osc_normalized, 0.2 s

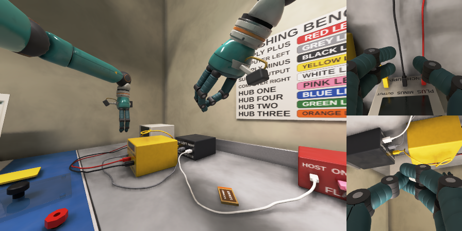R 470 166 217, 34 63 -70, -87 49 2, 0, tips 0 -3 144, 12 3 145, -12 3 146. L 476 570 126, -1 0 -100, 36 93 -1, 21, tips 0 19 145, 12 -18 146, -12 -18 146. Base. Head 36 0. Camera 172 53 187, 81 59 0, 59 -81 0

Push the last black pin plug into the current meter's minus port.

[-0.027, -0.250, 0.051, -0.100, 0.079, -0.135, 1.00, 0.000, 0.000, 0.000, 0.000, 0.000, 0.000, 0.000, 0.000, 0.000, 0.147, 0.054, -0.063, 0.000, 0.000, 0.000, 0.67, 0.000, 0.000, 0.000, 0.000, 0.000, 0.000, 0.000, 0.000, 0.000, 0.000, 0.000, 0.000, 0.000, 0.000]
